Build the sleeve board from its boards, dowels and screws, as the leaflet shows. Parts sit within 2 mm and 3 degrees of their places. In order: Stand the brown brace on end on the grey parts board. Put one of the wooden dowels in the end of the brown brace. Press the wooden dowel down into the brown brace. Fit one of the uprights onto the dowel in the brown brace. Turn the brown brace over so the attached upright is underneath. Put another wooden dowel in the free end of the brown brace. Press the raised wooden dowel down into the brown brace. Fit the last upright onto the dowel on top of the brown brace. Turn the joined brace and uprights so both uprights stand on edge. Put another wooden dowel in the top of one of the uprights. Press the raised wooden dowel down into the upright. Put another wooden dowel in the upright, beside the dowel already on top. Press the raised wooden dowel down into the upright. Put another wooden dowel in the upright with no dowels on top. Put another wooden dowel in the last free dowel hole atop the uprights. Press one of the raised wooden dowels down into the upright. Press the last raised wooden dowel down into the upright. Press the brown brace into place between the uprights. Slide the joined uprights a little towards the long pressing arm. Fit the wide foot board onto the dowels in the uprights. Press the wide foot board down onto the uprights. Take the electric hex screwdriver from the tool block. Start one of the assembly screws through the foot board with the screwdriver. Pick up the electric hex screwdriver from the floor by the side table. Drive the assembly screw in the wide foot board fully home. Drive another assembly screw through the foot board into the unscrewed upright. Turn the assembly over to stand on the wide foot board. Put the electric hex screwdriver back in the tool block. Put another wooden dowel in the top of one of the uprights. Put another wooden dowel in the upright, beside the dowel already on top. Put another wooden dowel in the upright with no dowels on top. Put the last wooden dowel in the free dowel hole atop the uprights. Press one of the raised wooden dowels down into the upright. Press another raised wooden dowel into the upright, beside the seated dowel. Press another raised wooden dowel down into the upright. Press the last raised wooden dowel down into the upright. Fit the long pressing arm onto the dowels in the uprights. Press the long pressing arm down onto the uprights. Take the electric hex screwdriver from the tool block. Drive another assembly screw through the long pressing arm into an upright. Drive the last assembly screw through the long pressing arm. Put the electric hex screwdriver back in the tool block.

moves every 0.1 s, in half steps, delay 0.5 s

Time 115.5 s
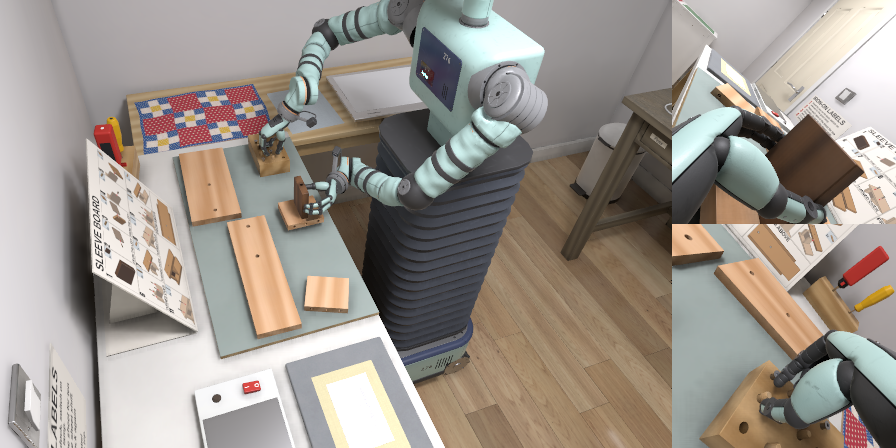C545 R461735554500600498405499469008t513525605i513553605m505537563e498682633 L488732502407490465465498594064t513502604i517426605m503426605e556709488

hold
L503498501499500498500
L503500501498500497500
L502500499t501461496
L500500500499500498500
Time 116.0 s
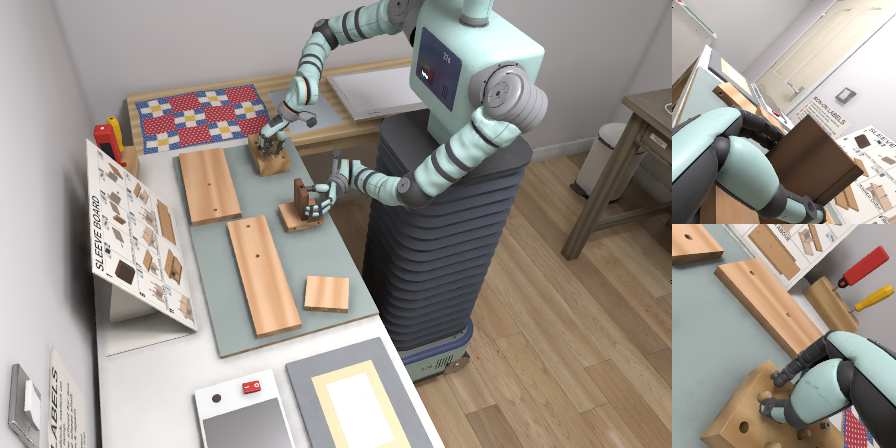C545 R461735554500600498405499469008t513525605i513553605m505537563e498682633 L488733502407490465465498594064t513502604i517426605m503425605e556709488

hold
L502500499
L502502499
L503500501
L504500500
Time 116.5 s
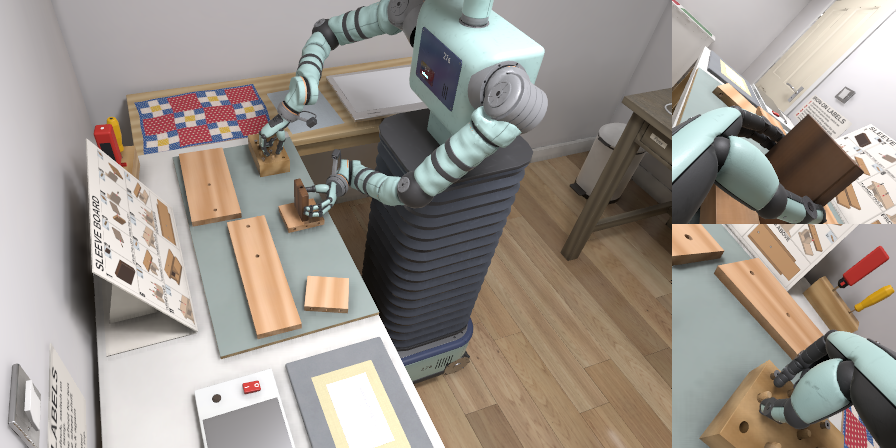C545 R461735554500600498405499469008t513525605i513553605m505537563e498682633 L488734502407492465465500594064t512502604i517426605m503425605e555709489

L503502498
hold
hold
R503498498
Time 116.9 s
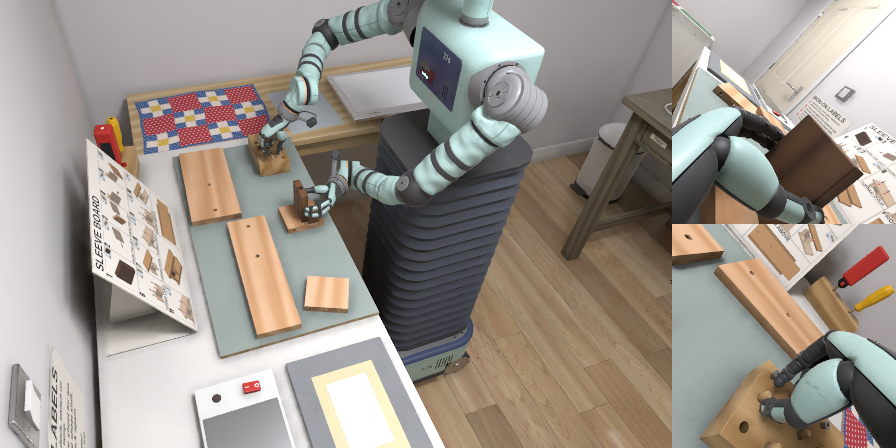C545 R461735554500600498405499469008t513525605i513553605m505537563e498682633 L488734502407491465465500594064t512502604i517426605m503425605e555709489

R504500495
R504502495
R503504498 Lt499461495
R503506498
